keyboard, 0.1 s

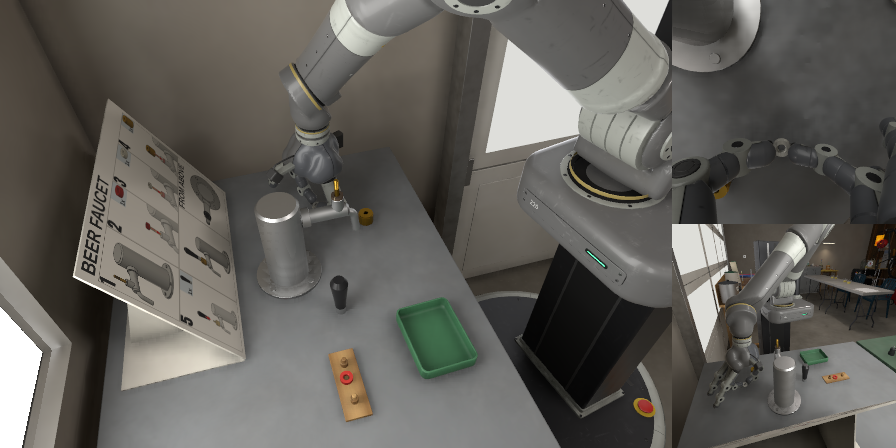R -77 648 715, -6 100 8, -64 -9 77, 11, tips 0 -21 158, 30 108 169, 0 14 160, -30 108 169. Camera 678, -4 70 71, 100 6 0

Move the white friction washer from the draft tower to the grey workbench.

> f7 x11
